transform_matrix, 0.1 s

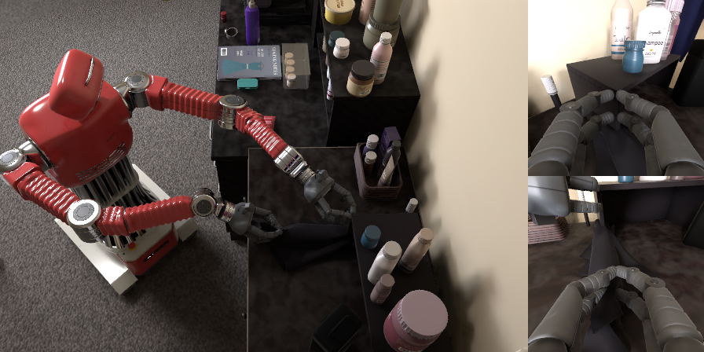R 830 188 67, 75 49 -44, 55 -84 0, 0, tips 18 -4 147, 18 5 148, -18 4 145, -18 -19 146. L 969 341 143, 98 0 -21, -1 -100 -1, 2, tips 19 7 146, 18 -11 147, -18 -10 146, -18 10 146. Camera 1248 -284 1300, -39 40 -83, 72 70 0
right matrix: 0.368 0.547 0.752 0.830 0.239 -0.837 0.492 0.188 0.899 -0.001 -0.439 0.067; gripper: 0.000; thumb: 0.018 -0.004 0.147; index: 0.018 0.005 0.148; middle: -0.018 0.004 0.145; ring: -0.018 -0.019 0.146
left matrix: 0.213 -0.007 0.977 0.969 -0.012 -1.000 -0.004 0.341 0.977 -0.011 -0.213 0.143; gripper: 0.002; thumb: 0.019 0.007 0.146; index: 0.018 -0.011 0.147; middle: -0.018 -0.010 0.146; ring: -0.018 0.010 0.146

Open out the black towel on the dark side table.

right matrix: 0.370 0.547 0.751 0.832 0.241 -0.837 0.491 0.199 0.897 -0.001 -0.441 0.063; thumb: 0.018 0.021 0.131; index: 0.018 -0.032 0.122; middle: -0.018 -0.024 0.126; ring: -0.018 0.013 0.129
left matrix: 0.215 -0.002 0.977 0.970 -0.008 -1.000 0.000 0.343 0.977 -0.008 -0.215 0.142; gripper: 0.000; thumb: 0.018 0.003 0.143; index: 0.018 -0.010 0.146; ring: -0.018 0.011 0.146
